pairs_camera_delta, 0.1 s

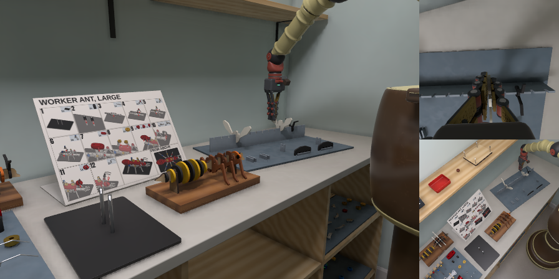R 306 -112 1456, 1 97 23, 85 -13 51, 5. Base. Camera 338, 0 -97 -23

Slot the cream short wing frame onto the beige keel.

position x=+1 y=-17 z=-5 rotation rx=-0.1 ry=+0.0 rz=+0.1 grip=-5 | base forward=+0 left=+0 turn_left=+0.0
